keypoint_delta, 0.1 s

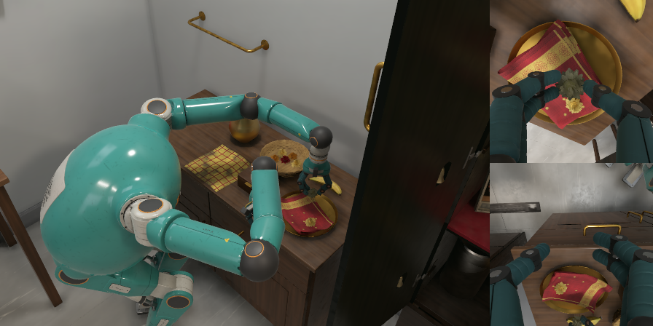R 46 1076 913, 0 100 0, -72 0 70, 52, tips 0 -35 145, 12 34 146, -12 34 147. L 229 1123 1108, -1 100 0, 97 1 -26, 26, tips 0 22 145, 12 -20 146, -12 -22 147. Base. Camera 1213, 0 67 74, 100 1 0

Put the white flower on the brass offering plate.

R500500500503500497497500503t500500500i500500500m500501499 L507516477488499504517500496t500496499i500503499m500503499 B500500500
